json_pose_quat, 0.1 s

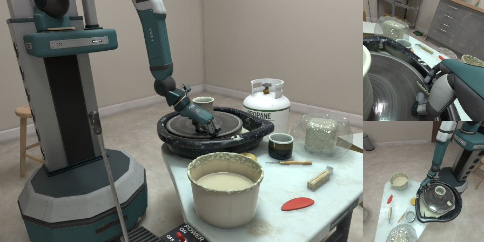R 507 329 5, -3 35 -94, 99 16 2, 15, tips 17 25 106, 17 67 108, 6 43 74. Camera 1176 -269 389, -76 55 -34, 60 80 -6
{"arm": {"position": [0.507, 0.329, 0.005], "rotation": [0.128, -0.638, -0.750, -0.123], "gripper": 0.015, "thumb": [0.017, 0.025, 0.106], "index": [0.017, 0.067, 0.108], "middle": [0.006, 0.043, 0.074]}}

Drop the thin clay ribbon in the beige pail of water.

{"arm": {"rotation": [0.127, -0.638, -0.749, -0.123], "gripper": 0.008, "thumb": [0.017, 0.030, 0.106], "index": [0.017, 0.062, 0.108], "middle": [0.006, 0.043, 0.075]}}
